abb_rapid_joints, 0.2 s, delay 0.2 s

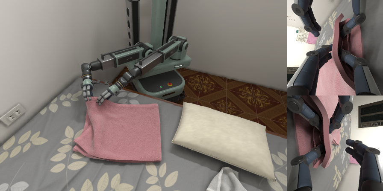R joints 76 93 77 68 -72 -74, 393 -682 97, 93 -12 -34, 33 -14 93, 53, tips 0 -36 145, 12 35 146, -12 35 147. L joints -64 90 226 19 -19 1, 414 -628 79, 32 -89 -32, -44 16 -88, 3, tips 0 14 147, 12 -6 147, -12 -7 147. Torso joints 83. Camera 1068 -612 775, -63 28 -73, 39 92 1
T_ROB_R: MoveAbsJ [76.5,92.8,77.3,67.8,-71.6,-74.2], vmax, fine, tool0;
T_ROB_R: g_MoveTo 53.0;
T_ROB_R: Set_thumb [0.0,-35.5,145.4];
T_ROB_R: Set_index [11.5,34.7,146.4];
T_ROB_R: Set_middle [-11.5,34.5,146.6];
T_ROB_L: MoveAbsJ [-63.7,90.0,226.1,19.4,-19.5,0.7], vmax, fine, tool0;
T_ROB_L: g_MoveTo 3.0;
T_ROB_L: Set_thumb [0.0,13.6,146.8];
T_ROB_L: Set_index [11.5,-5.8,147.5];
T_ROB_L: Set_middle [-11.5,-7.2,147.1];
Set_torso [82.9];

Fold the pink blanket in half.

T_ROB_R: MoveAbsJ [76.7,91.9,74.8,68.7,-71.3,-78.0], vmax, fine, tool0;
T_ROB_R: g_MoveTo 37.2;
T_ROB_R: Set_thumb [0.0,-27.1,145.5];
T_ROB_R: Set_index [11.5,26.1,146.5];
T_ROB_R: Set_middle [-11.5,25.9,146.6];
T_ROB_L: MoveAbsJ [-63.8,90.1,225.8,18.1,-19.9,-10.6], vmax, fine, tool0;
T_ROB_L: g_MoveTo 0.0;
T_ROB_L: Set_thumb [0.0,-4.8,138.6];
T_ROB_L: Set_index [11.5,7.0,142.0];
T_ROB_L: Set_middle [-11.5,4.3,141.9];
